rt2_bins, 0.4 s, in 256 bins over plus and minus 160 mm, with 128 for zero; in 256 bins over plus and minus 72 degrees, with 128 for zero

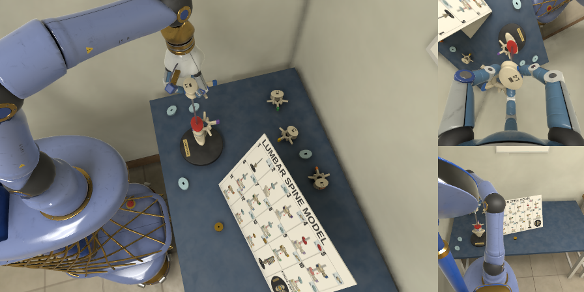R 481 124 371, 2 1 -100, -51 86 0, 39, tips 0 -29 146, 22 12 145, -25 15 146. Base. Camera 457 -347 1001, 8 41 -91, 97 -25 -3

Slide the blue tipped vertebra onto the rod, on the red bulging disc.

0 126 128 121 128 128 129 211 128 128 128 128 128 128 128 128 128 128 128 128
